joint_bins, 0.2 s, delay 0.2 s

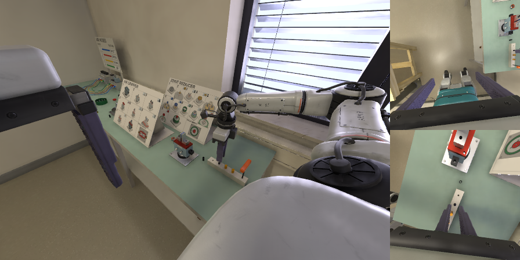R joints 58 95 -69 110 -91 79 4, 336 -493 76, 0 0 -100, 20 -98 0, 24. L joints 124 9 -80 95 -54 100 -87, 304 -25 363, 0 0 -100, 0 -100 0, 128. Torso joints 405. Base. Head -50 35. Camera 127 -67 541, 53 -63 -57, -77 -64 0

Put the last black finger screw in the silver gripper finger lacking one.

128 128 128 128 128 128 128 47 128 128 128 128 128 128 128 255 128 128 128 128 128 128
